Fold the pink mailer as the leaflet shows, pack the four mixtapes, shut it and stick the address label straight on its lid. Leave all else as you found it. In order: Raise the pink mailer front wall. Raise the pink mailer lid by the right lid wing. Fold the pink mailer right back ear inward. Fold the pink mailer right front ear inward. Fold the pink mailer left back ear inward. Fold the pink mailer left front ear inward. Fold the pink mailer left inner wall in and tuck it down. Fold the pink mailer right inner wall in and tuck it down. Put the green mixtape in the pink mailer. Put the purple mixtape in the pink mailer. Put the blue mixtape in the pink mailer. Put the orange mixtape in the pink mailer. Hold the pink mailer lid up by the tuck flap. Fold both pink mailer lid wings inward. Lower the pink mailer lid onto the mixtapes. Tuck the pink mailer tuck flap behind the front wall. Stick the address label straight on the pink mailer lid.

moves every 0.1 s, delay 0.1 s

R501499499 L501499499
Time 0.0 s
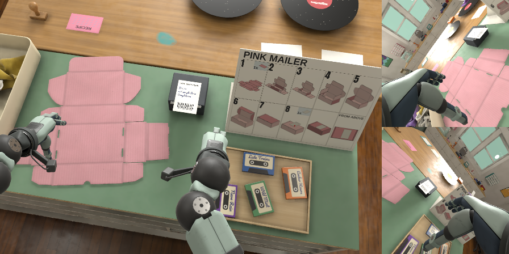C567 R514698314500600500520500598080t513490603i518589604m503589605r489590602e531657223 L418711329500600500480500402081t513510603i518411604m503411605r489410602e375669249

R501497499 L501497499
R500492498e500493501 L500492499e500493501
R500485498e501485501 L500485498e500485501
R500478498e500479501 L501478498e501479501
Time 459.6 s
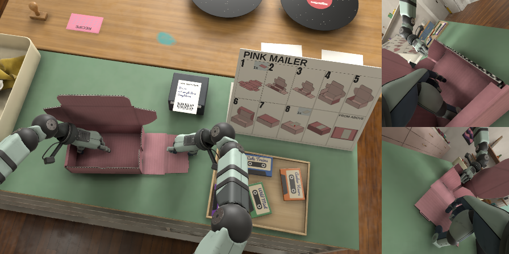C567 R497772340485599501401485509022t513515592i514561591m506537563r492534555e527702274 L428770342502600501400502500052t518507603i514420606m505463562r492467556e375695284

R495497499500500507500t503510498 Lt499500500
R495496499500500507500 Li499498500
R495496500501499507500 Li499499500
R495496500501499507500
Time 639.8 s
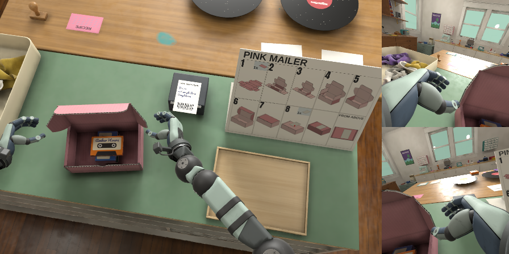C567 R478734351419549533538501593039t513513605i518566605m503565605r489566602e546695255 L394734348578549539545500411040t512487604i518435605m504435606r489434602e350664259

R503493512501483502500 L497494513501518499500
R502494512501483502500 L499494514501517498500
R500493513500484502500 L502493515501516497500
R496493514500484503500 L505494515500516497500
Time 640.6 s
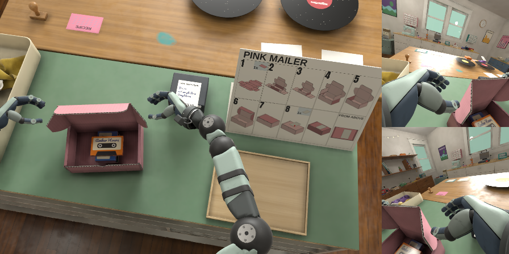C567 R476729362410543493492501600039t513513605i518566605m503565605r489566602e534700269 L397729359590543499499500400040t512487604i518435605m504435606r489434602e347683271

hold
R500499497
L500498498
hold
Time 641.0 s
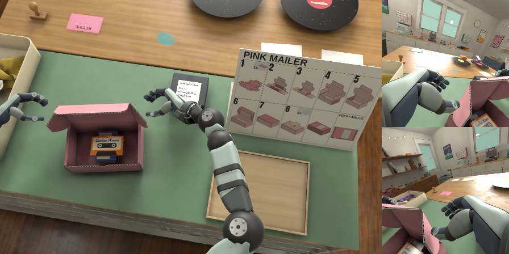C567 R475729362410542490490501599039t513513605i518566605m503565605r489566602e533700270 L398729359590543497497500400040t512487604i518435605m504435606r489434602e348684272

L500500499
R498500499500499500500 L503500500500501500500
R496500499501498500500 L506500500
R494501500501497500500 L509500501500502500500
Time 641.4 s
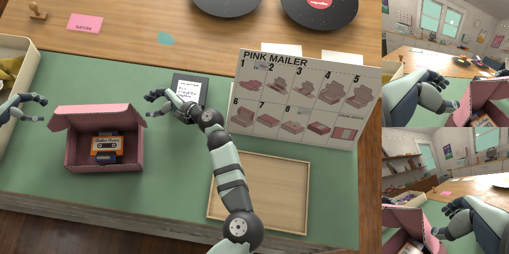C567 R474729362410542490489501599039t513513605i518566605m503565605r489566602e532700270 L399729359590543496496500400040t512487604i518435605m504435606r489434602e348684272

R493501500500497500500 L511500501500503500500
R492500499500497500500 L511500499500504500500
R491499496500496500500 L511499497501504500500
R492499493500495500500 L511500494500504500500
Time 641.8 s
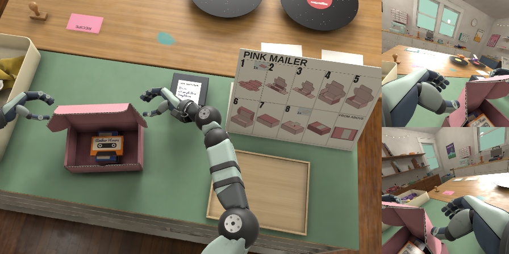C567 R471730362411542485484500599039t513513605i518566605m503565605r489566602e530701272 L403729360590543492491500400040t512487604i518435605m504435606r489434602e351686274

R492499492500495500500 L510499493500505500500
R490499492500495500500 L511498492500506499500
R489499492500495500500 L511498493500505500500t501500500
R488499492500495500500 L511499494500504500500
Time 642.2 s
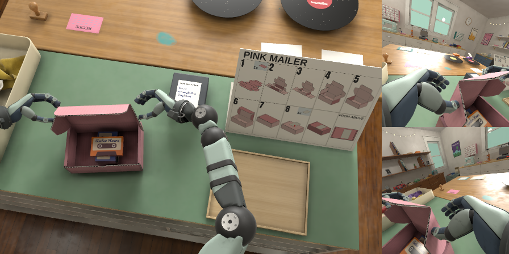C567 R468730360412542479477501597039t512514605i518566605m503565605r489566602e528701273 L407729357589543485484500401040t511487604i518435605m504435606r489434602e352687275

R488500493500496501500t501499500 L511500494500504500500t502500500
R490500495500497501500 L510501495500503500500
R492499496500498500500 L509501497500502500500
Lt502500500
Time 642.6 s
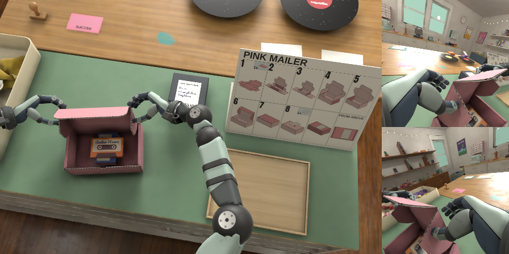C567 R463730358413542474471501596040t512512604i518566605m503565605r489566602e527702274 L411730356588543481479500402040t512487604i518435605m504435606r489434602e354688276

hold
Rt502501500 L501499498501500500500
hold
R499499499 L501499499
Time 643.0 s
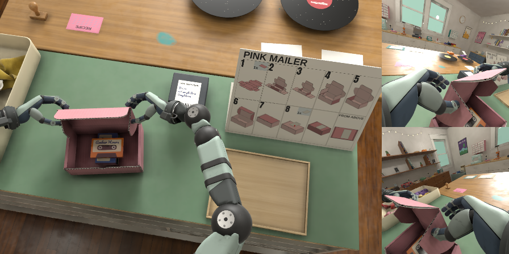C567 R463730357413542473471501596040t512512604i518566605m503565605r489566602e527702274 L412730355588543480478500402040t512487604i518435605m504435606r489434602e354688276

Lt502499501
Rt503502500
R499499498
R500499496501500500500 L500499496
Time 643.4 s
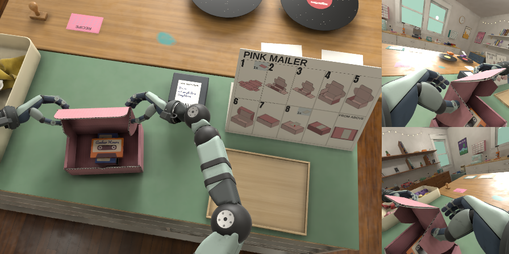C567 R463730357413542473471501596040t512512604i518566605m503565605r489566602e527702274 L412730356588543480478500403039t513487605i518435605m504435606r489434602e354688277

R501499493t503502500 L499499493t502500500
R501500491502500500500 L499500491502500500500
R501500490502500500500 L499500489503500500500t502500499
R501502490504500500500 L499502489504500500500t501500499
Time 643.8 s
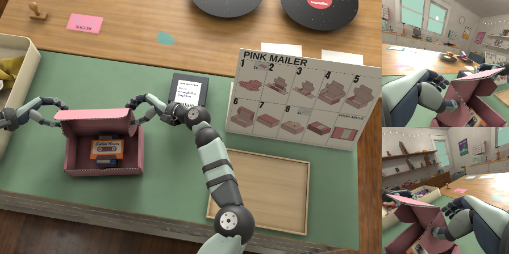C567 R463730355413543474471499596039t513514604i518566605m503565605r489566602e530701272 L412730353588543481478502403039t514487605i518435605m504435606r489434602e352686275

R500504491506500500500 L500504490506499500500
R500506491507500500500 L500506490507499500500
R500507491507500501500 L501506491507500500500
R500507491507500501500t499500500 L501507491507500501500t499500500
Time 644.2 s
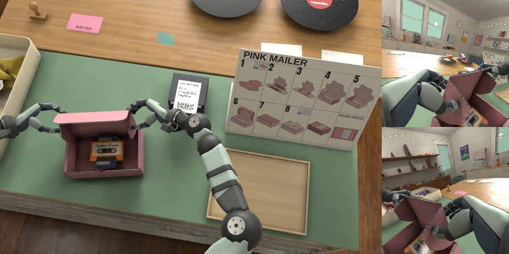C567 R463732352413545478471490595039t514514604i518566605m503565605r489566602e533702270 L412732350588545485478510403039t514487604i518435605m504435606r489434602e351684273

R499507492508500500500 L501507491508500501500
R499507492508500500500 L500506491509500500500
R500507491508500500500t499500500 L500507491508500500500
R500507491509500500500 L500507492508500500500
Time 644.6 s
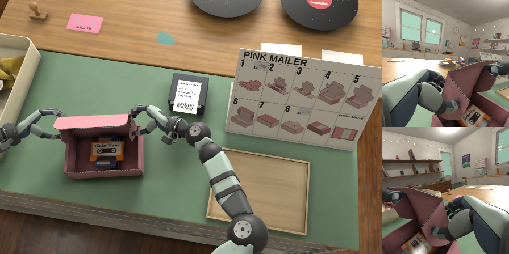C567 R463735349413546483471480593039t514514604i518566605m503565605r489566602e536703268 L412735347588547491478522405040t513487604i518434605m504435606r489434602e350684273

R500507492509500501500t499500500i500498500 L501507493509500500500t499500501
R500507492508500501500 L501508493509500501500
R499508492508500500500 L501507493508500501500
R499506492507500500500i499497500 L501505493507500500500t500499500
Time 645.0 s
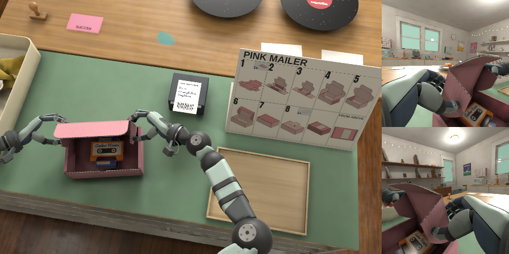C567 R463738346413548489471468590040t513513604i518567605m503566605r489566602e539706266 L412738344587548497478533408041t512488605i518434606m504435606r489434602e349686273

R500504494506500500500 L501504494506500500500t500498500
Ri499497500 L501503496
R500501498501500500500 Li499502500
Ri500496500
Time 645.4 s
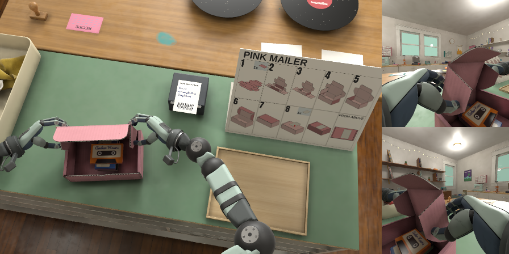C567 R463740345413548492471461587040t512513604i517566605m503565605r489566602e540707265 L412740343587549500478539411040t512487605i518433606m504435606r489434602e349687273

Li500503499
Lt500499499
R501498501501500500500 L499497501501500500500i500503499
R502495504502500500500 L498494504502500500500i500503500
R502490507503500500500t500500501 L497491507503500500500t501499500i500503500
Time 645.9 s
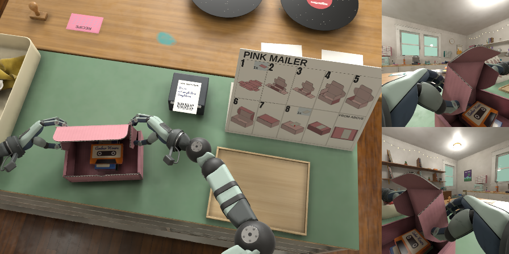C567 R464739345413548492471461587039t512513604i517565605m503565605r489566602e539707265 L412739343587549500478540411040t512487604i518434605m504435606r489434602e349687274

R502487509504500500500 L496489509504500500500
R502485508507500499500 L497487508507500501500
R501485506510500498500t501502500i500501500 L498486507510500503500t501498500
R500485504512500498500i500502500 L499485505512500503500i500499501
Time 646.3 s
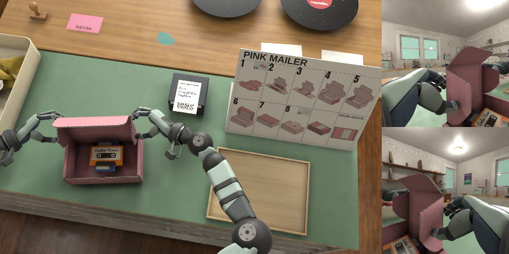C567 R465735349413550496470454584040t512512605i517563605m503565605r489566602e538705267 L411735347587550503477546414039t512487604i518437605m504435606r489434602e349687274

R500485503512500498500t501503499e499502501 L499485503512500503500i500498501
R499486502512500498500e499501501 L500486502512500503500i500498500
R499487501512500498500t502502499i500501500 L501486500512500504500t501498500
R498487499513500498500 L502487498512501503500
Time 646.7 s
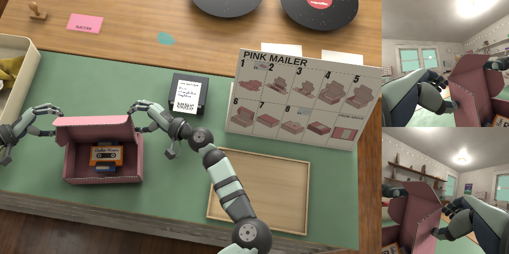C567 R465729351415553505468441575039t512513604i517565605m503565605r489566602e538705267 L410729349584553512474559424040t512487604i518435605m504435606r489434602e350685273

R497488496512499498500 L503487497512501503500
R496489494512499498500t502502500 L504489495512501503500
R495492492512500498500 L504491493512501503500t502497500
R495495491510500498500 L505495493510500502500
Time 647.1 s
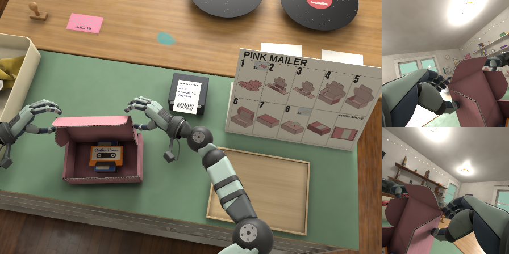C567 R464725350417554514465430563040t512512604i517565605m503565605r489566602e539703266 L411725349582554521470570436040t511488604i518435605m504435606r489434602e350683273

R496497492507500498500t503503500 L505496493507500502500t503497500
R497499494504500499500t503503500 L503498495504500501500
Rt503504500 L502499497t504496500
Rt504504500
